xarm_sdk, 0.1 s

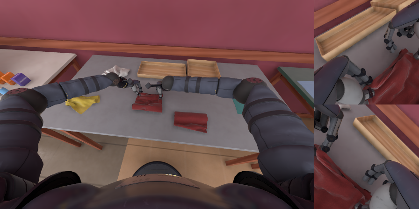R 610 -15 32, 0 6 -100, 99 16 1, 48, tips 15 15 124, 23 78 125, 7 78 125, -10 40 66, -21 39 60. L 614 119 35, -14 -31 -94, -91 41 0, 0, tips 15 -36 125, 24 -49 125, 8 -49 126, -10 -43 56, -22 -42 51. Base. Head 0 54. Camera 123 0 584, 58 0 -81, 0 -100 0
right.set_servo_cartesian([609.7, -15.4, 32.1, 179.6, -3.4, 99.4])
right.set_gripper_position(421)
right.move_thumb(15.0, 15.4, 124.2)
right.move_index(23.5, 77.9, 125.3)
right.move_middle(6.5, 77.9, 125.3)
right.move_ring(-9.8, 40.1, 66.1)
right.move_little(-21.4, 38.8, 59.7)
left.set_servo_cartesian([614.1, 119.1, 34.5, -179.7, -19.8, -114.5])
left.set_gripper_position(0)
left.move_thumb(14.7, -35.7, 125.2)
left.move_index(24.4, -48.5, 124.9)
left.move_middle(7.6, -49.4, 126.5)
left.move_ring(-9.9, -42.7, 55.6)
left.move_little(-21.9, -41.8, 50.7)
base.move(0.0, 0.0, 0.0)
head.move(0.0, 54.4)

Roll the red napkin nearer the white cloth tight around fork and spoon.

right.set_servo_cartesian([610.9, -5.4, 31.9, 179.6, -3.4, 98.4])
right.set_gripper_position(423)
right.move_thumb(15.1, 14.8, 124.5)
right.move_index(24.2, 78.4, 126.1)
right.move_middle(6.6, 78.0, 125.2)
right.move_ring(-9.9, 40.5, 65.3)
right.move_little(-20.9, 38.8, 59.3)
left.set_servo_cartesian([614.1, 119.0, 34.6, -179.7, -19.8, -114.5])
left.move_thumb(15.7, -50.3, 120.7)
left.move_index(22.5, -42.8, 122.5)
left.move_middle(5.9, -41.9, 122.6)
left.move_ring(-10.2, -42.2, 56.1)
left.move_little(-21.3, -41.3, 51.1)
